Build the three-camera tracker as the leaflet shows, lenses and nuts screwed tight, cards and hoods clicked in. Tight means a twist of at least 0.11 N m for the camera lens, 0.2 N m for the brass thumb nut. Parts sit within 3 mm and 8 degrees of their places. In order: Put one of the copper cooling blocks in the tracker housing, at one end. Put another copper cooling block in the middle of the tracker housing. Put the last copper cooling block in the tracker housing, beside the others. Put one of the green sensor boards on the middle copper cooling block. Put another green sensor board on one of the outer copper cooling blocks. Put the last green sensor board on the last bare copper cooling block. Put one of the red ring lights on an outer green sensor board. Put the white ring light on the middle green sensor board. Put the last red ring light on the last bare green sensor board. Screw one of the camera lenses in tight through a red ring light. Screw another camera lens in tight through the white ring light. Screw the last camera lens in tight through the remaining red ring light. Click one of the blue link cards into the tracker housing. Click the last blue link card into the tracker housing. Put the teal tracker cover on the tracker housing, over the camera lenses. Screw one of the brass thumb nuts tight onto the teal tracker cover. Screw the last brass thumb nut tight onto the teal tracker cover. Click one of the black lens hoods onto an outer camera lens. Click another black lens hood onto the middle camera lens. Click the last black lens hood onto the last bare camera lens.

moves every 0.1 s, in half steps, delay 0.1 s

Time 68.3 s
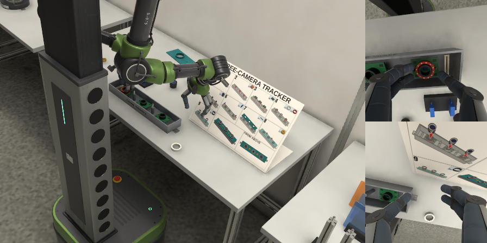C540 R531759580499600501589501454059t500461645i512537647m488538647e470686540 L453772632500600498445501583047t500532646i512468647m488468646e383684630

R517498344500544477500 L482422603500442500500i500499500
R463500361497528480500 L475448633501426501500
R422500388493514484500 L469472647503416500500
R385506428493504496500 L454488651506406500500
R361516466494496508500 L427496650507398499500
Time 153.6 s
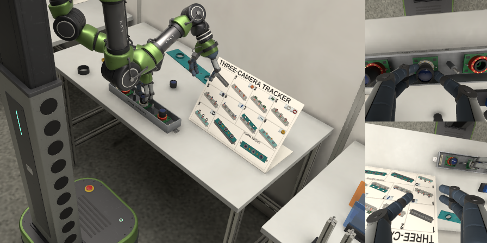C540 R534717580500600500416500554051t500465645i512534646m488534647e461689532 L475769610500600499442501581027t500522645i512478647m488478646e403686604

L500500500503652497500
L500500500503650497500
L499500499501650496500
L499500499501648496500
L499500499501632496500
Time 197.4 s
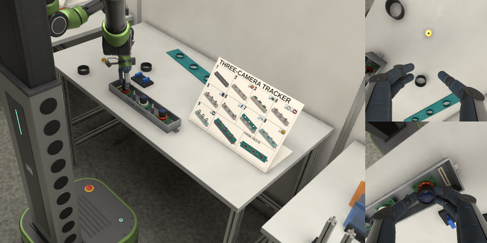C540 R453769631500600501478499598027t500477645i512521646m488522646e454680568 L441741698500600500515500599047t500532645i512468646m488468647e384689613

R499500499499650501500
R500500497500650503500
R499500499500650503500
R499500499500650503500
R499500499500650503500
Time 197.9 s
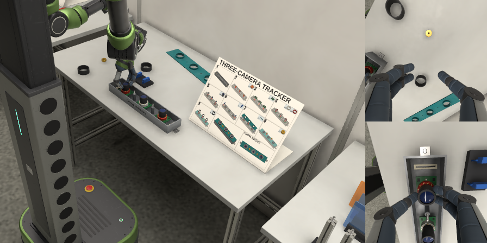C540 R453769632501600500574499567027t500477645i512521646m488522646e459683563 L441741698500600500515500599047t500532645i512468646m488468647e384689613

R499500499501652501500
R499500499501652501500
R500500497504650501500
R500500497504648501500
R500500497503644500500
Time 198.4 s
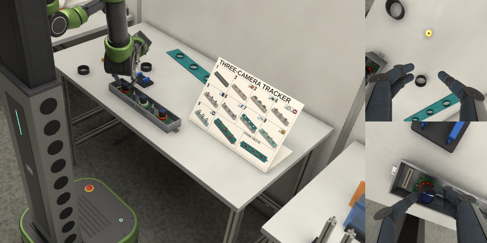C540 R453770632501600498594499467027t500477645i512521646m488522646e459688545 L441741698500600500515500599047t500532645i512468646m488468647e384689613

R500500500504630501500
R500500500506608500500
R499498499506572500500
R499498499504540499500
hold
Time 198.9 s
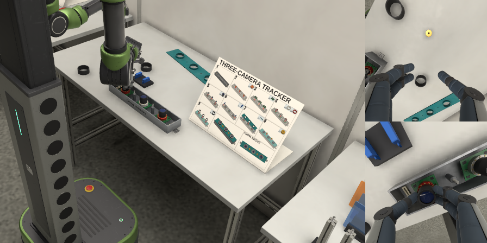C540 R453770632499600499537499407027t500477645i512521646m488522646e457689533 L441741698500600500515500599047t500532645i512468646m488468647e384689613

hold
hold
hold
R499498499501498499500t500505499i500496499m500496499
R499498499500496500500t500501500i500499500m500499500
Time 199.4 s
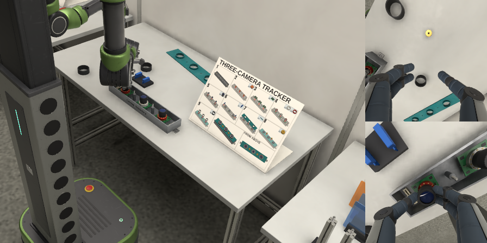C540 R453769632500600500530500405027t500477645i512521646m488522646e457689532 L441741698500600500515500599047t500533645i512468646m488468647e384689613

R499498499500492500500t500499500i500501500m500501500
R499498499500486500500t500497500i500503500m500503500
R500498497500460500500t500497500i500503500m500504500
R500498497500432500500i500503500m500503500
R500496497500396500500m500502500
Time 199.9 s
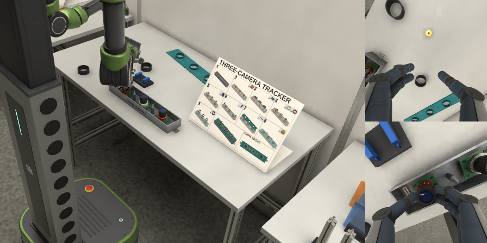C540 R453769632500600499543499410034t500474645i512525646m488525646e457689533 L441741698500600500515500599047t500532645i512468646m488468647e384689613

R499496499501370501500t500499500m500501500
R497496500501354501500i500501500
R499496501503348503500
R497496500500346503500t500499500i500501500m500501500
R499498499499346501500
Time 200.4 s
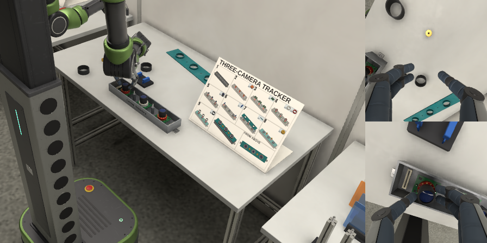C540 R453769631501600501598499481037t500473645i512526646m488526647e459688544 L441741698500600500515500599047t500532645i512468646m488468647e384689613

R499498496499346501500
R499496496497346500500
R500496494497348500500
R501496496496348499500
R501498496496346499500
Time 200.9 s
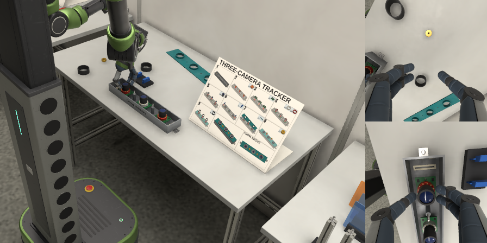C540 R453769631500600502562499579038t500472645i512527646m488527647e459683562 L441741698500600500515500599047t500532645i512468646m488468647e384689613

R501498496497348497500
R501498496497366497500
R501496496497390497500
R501498496497428497500
R500498497499462499500
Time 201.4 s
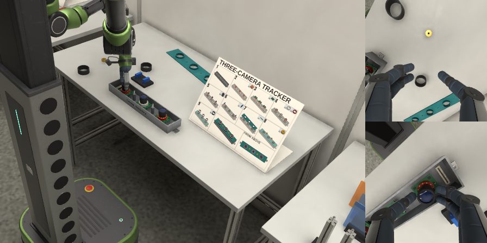C540 R453769631499600500472500596038t500472645i512527646m488527647e455680568 L440741698500600500515500599047t500532645i512468646m488468647e384689613

hold
hold
hold
hold
Rt500504500i500495500m500495500
hold
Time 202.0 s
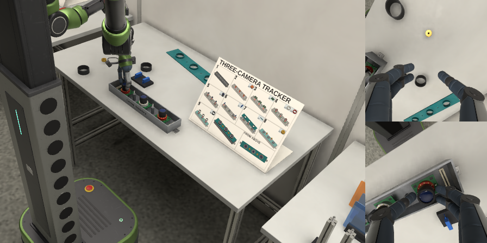C540 R453769631500600500462500592038t500472645i512527646m488527647e453680568 L441741698500600500515500599047t500532645i512468646m488468647e384689613

R499500496500502500500t500504500m500495500
R499500496500506500500t500504500i500495500m500495500
R500498497500512500500t500499500i500495500m500498500
R500498497500520500500t500499500i500499500m500501500
R500500497500544500500t500505499i500497499m500496499
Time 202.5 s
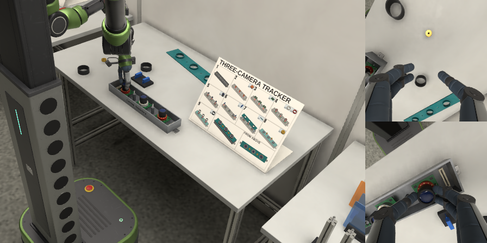C540 R453769631500600500464500593029t500476646i512521647m488522647e454680568 L441741698500600500515500599047t500532645i512468646m488468647e384689613

R500500497500570500500t500512497i500495498m500492498
R500500497501602499500i500494498
R500500497500626500500i500494498m500491497
R500502497500642500500t500511497i500492498m500490497
R500502497500648503500t500513496m500489497
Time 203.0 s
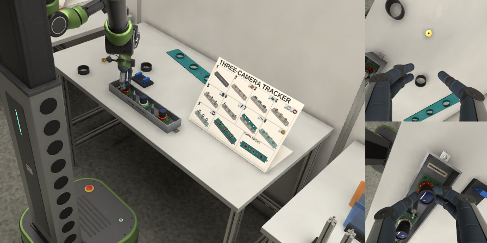C540 R453769631501600500517500599027t500477645i512520646m488522647e456680569 L441741698500600500515500599047t500532645i512468646m488468647e384689613

R500502497500650503500t500514495i500490497m500488496
R499502496500648503500
R499504496500642503500
R499504496500630503500
R499504496501614501500
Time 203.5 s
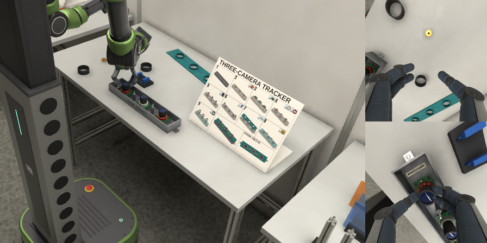C540 R453769632500600500597500526026t500478645i512520646m488522646e460685557 L441741698500600500515500599047t500532645i512468646m488468647e384689613

R499504496501598501500
R499504496501578501500
R499504496501558501500
R497504494500536500500
R497504494
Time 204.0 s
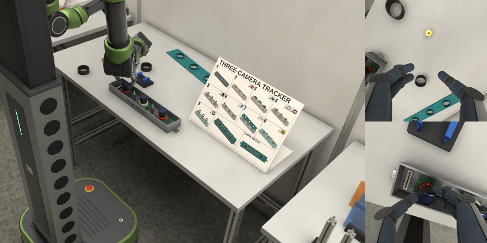C540 R453769632500600500594500467026t500478644i512519646m488523646e459688545 L441741698500600500515500599047t500532645i512468646m488468647e384689613

R497504494500508500500t500512496i500493498m500485496
hold
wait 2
Rt500506498i500497499m500492498
R499504493t500501500i500500501m500499500
R499502493t500498500i500502500m500501500
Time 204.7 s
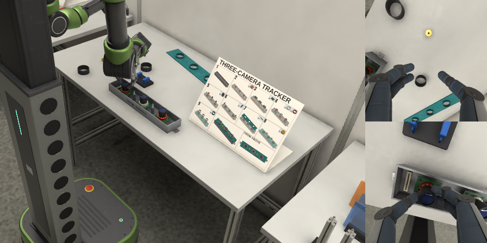C540 R453769632500600500592500462025t500478644i512518645m488523646e459688544 L441741698500600500515500599047t500532645i512468646m488468647e384689613

R499500493t500497500i500503500m500503500
R499492496t500496500i500504500m500504500
R500478497501498499500t500493500i500509500m500507500
R501450499501492499500t500492501i500510501m500505500
R506426497501482499500t500495501i500507501 L504498493
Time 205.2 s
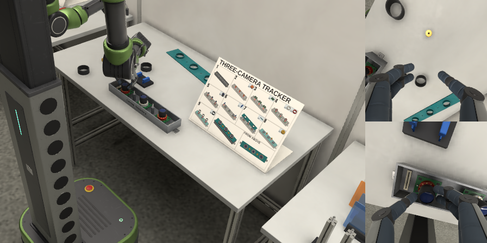C540 R453768632500600500592500462036t500473645i512524646m488528647e459688543 L441741698500600500515500599047t500532645i512468646m488468647e384689613

R516404496500458500500 L522498469500506500500
R530394493500432500500 L546498436500512500500
R547398490504410499500 L571500405500522500500
R564412487510400496500 L585504385499530501500
R568434483530404487500 L592516378499534501500
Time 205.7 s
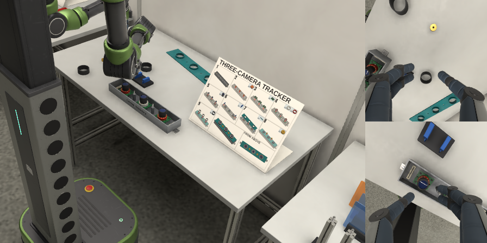C540 R457750631500600501600500494046t500468646i512531647m488531647e460688544 L447741690500600500520500598047t500533645i512468646m488468647e383689611

R568452480549412481500 L591534379497538500500
R566468475556416471500 L576568395497536500500
R569474475555414461500 L557594416497534500500
R575482478543412450500 L536600446497526500500
R579486480529412442500 L520590472499520499500
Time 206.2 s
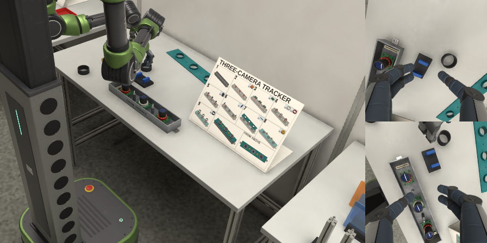C540 R470741628505595529586481547046t500468646i512531647m488531647e459689536 L463748670499600499542501591047t500532645i512468646m488468647e383689609

R582492482511410438500 L508560489
R586496484497410435500
R589498484480410438500
R592498484467412442500
R595498484454412452500
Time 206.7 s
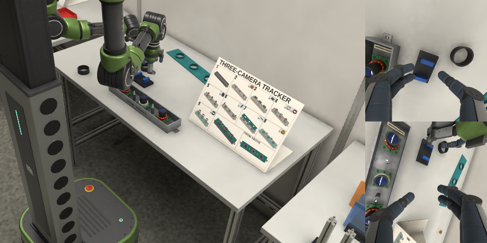C540 R489738625515586549520449583046t500468646i512531647m488531647e458689530 L467763665499600499551502586047t500532645i512468646m488468647e384689609

R596500485443412464500
R597502487435416483500
R595506489429422500500
R586512489436432510500 L499500499
R572516490448444513500
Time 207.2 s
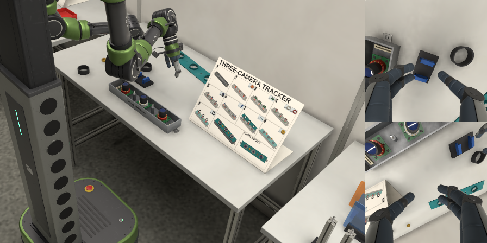C540 R509739621510597522456484588046t500468646i512531647m488531647e463687544 L467763665499600499551502586047t500532645i512468646m488468647e384689609

R548512491468464510500
R523504494483482506500
hold
hold
hold
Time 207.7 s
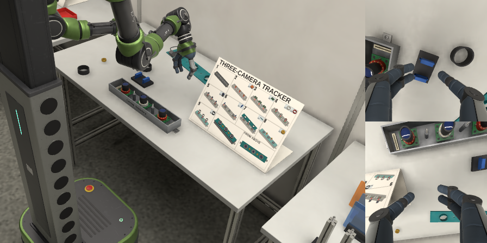C540 R518742620500600500435500576046t500468646i512531647m488531647e470684555 L467763665499600499551502586047t500532645i512468646m488468647e384689609

R500500500
L500510500t500498500i500501500m500502500
L500530500t500491499i500507499m500507499
L500548500500502500500t500497500i500502500m500502500
L500556500t500490498i500509499m500509499
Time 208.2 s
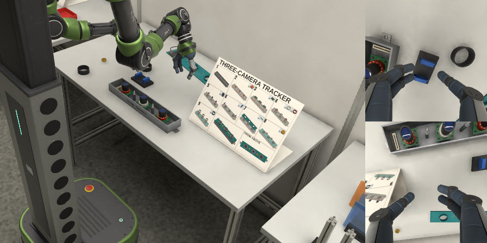C540 R518742620500600500435500576046t500468646i512531647m488531647e470684555 L467764665499600499551502586043t500530645i512470646m488470646e384689610

L500550500t500503501i500499501m500499501
L499540499
L499524499
L499512499m500498500
hold
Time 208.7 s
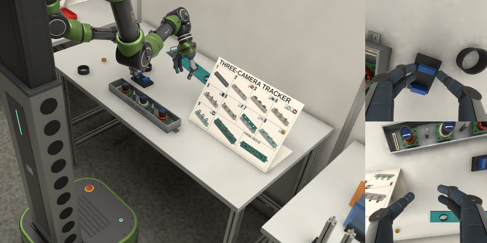C540 R518742620500600500435500576046t500468646i512531647m488531647e470684555 L467774665499600499552502585040t500529645i512472647m488472647e387689611

hold
hold
Lt500496500i500505500m500505500
Lt500495500
Lt500495500i500505500m500506500
Lt500495500i500505500m500506500
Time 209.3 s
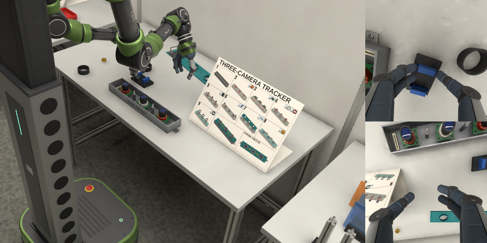C540 R518742620500600500435500576046t500468646i512531647m488531647e470684555 L467775665499600499552502585038t500528646i512473647m488473647e387689611

Lt500498499i500502499m500501499
Lt500496499i500504499m500502499
Lt500494498i500506498m500503499
hold
Lt500494498i500507498m500503499
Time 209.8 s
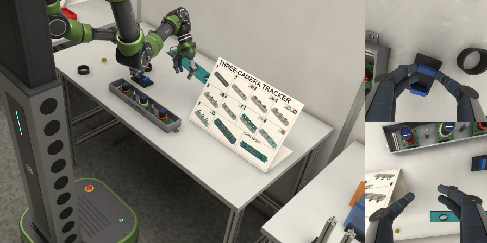C540 R518742620500600500435500576046t500468646i512531647m488531647e470684555 L467775665499600499552502585030t500524645i512476647m488479646e387689611

hold
Lt500495499i500508498
Lm500501500
hold
hold
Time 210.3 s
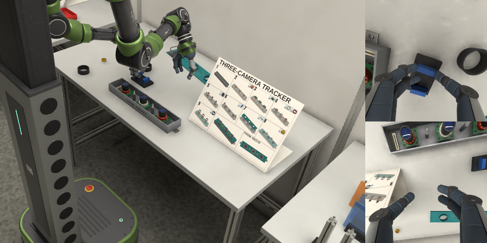C540 R518742620500600500435500576046t500468646i512531647m488531647e470684555 L467775665499600499552502585028t500523645i512476647m488482645e387689611

hold
L499496499
L499490499
L499480499
L499470499
L497450494
L493422490
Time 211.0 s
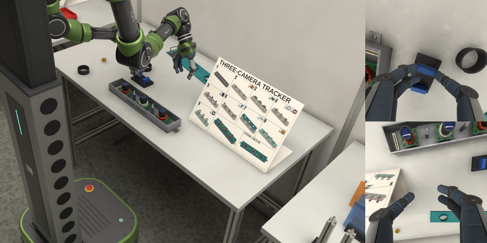C540 R518742620500600500435500576046t500468646i512531647m488531647e470684555 L467772665499600499552502585027t500523645i512476647m488482645e386689611

L474408469497500500500
L446406438496498501500
L419432406
L402472386497498503500
L404520392497498503500
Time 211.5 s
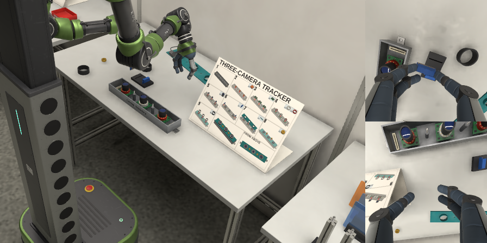C540 R518742620500600500435500576046t500468646i512531647m488531647e470684555 L462757659499600498552503586027t500523645i512476647m488483645e375689605

L424566417
L453588448
L476586473
L490562487
L497534494
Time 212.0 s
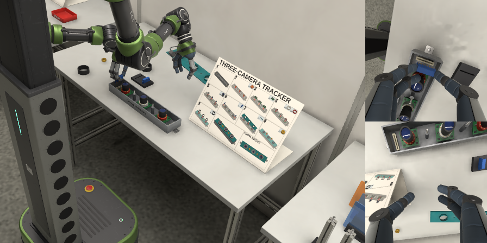C540 R518742620500600500435500576046t500468646i512531647m488531647e470684555 L446767641497600496551504586027t500523645i512476647m488483645e360687600

hold
hold
hold
hold
L497500500500498500500
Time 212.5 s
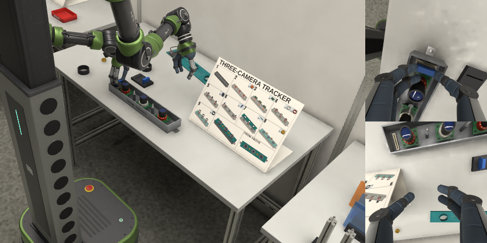C540 R518742620500600500435500576046t500468646i512531647m488531647e470684555 L446771641498600496551504586027t500523645i512476647m488483645e361687601

hold
L497502500
L497506500
L497508500
L499508499
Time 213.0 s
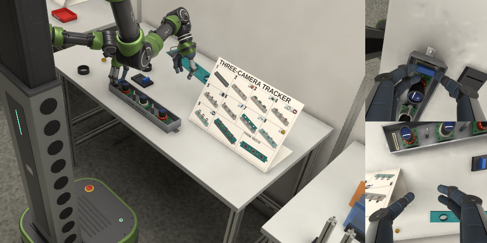C540 R518742620500600500435500576046t500468646i512531647m488531647e470684555 L446772641497600496550505586027t500523645i512476647m488483645e361687600

L499508499
L500508497
hold
hold
L499504499
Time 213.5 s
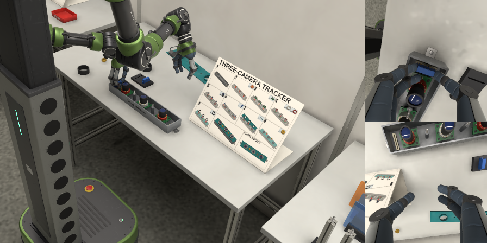C540 R518742620500600500435500576046t500468646i512531647m488531647e470684555 L445773641498600496550504586027t500523645i512475647m488483645e361687601

hold
hold
L500502497
L500498497
hold
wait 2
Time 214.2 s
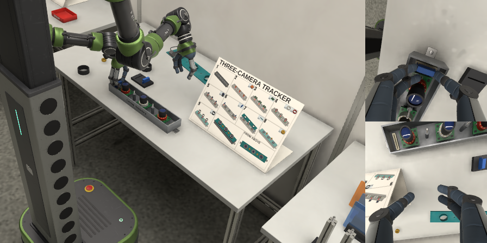C540 R518742620500600500435500576046t500468646i512531647m488531647e470684555 L446773641498600496550504586027t500523645i512475647m488483645e361687601

Lt500497499i500507498
Lt500499500i500502500
Lt500501500i500499500m500499500
Lt500502500i500498500m500498500
Lt500503500i500497500m500496500
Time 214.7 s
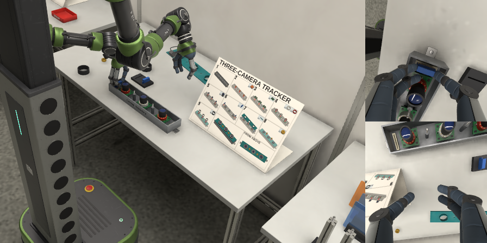C540 R518742620500600500435500576046t500468646i512531647m488531647e470684555 L446773641498600496550504586028t500523645i512475647m488483645e361687601

Lm500497500
hold
Lt500504500
Li500497500
Lt500504501
Lt500505501
L500496497i500496500
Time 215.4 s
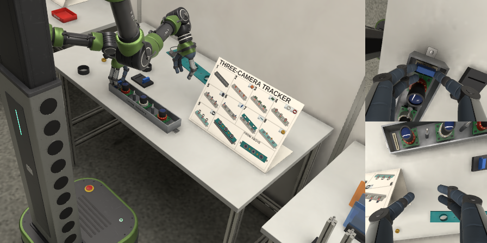C540 R518742620500600500435500576046t500468646i512531647m488531647e470684555 L446773641497600496550505586031t500524644i512474647m488479645e361687601

L500492497
L499480499t500505502
L499472499i500497501
L499474499t500504501i500499501
Lt500499500i500502500m500497500
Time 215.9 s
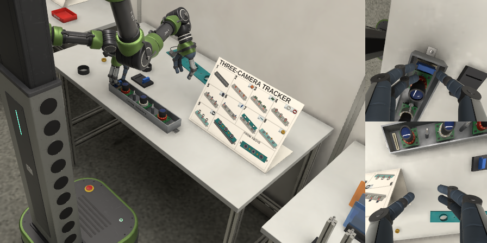C540 R518742620500600500435500576046t500468646i512531647m488531647e470684555 L446770641498600496550504586038t500529646i512470647m488479645e361687600

Li500504500m500496501
Lm500496501
Lm500497501
hold
L497498503500488500500t500508500i500492500m500490501
L492498511501464499500t500510500i500490500m500489501
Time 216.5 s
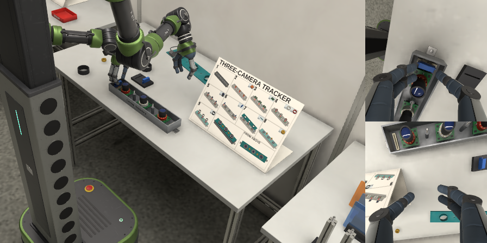C540 R518742620500600500435500576046t500468646i512531647m488531647e470684555 L445769640497600496550505586037t500528646i512473647m488475646e360687600

L486500520503434500500m500491500
L478500528504402501500
L473498530504380501500
L470498527506368500500
L472498520507372501500
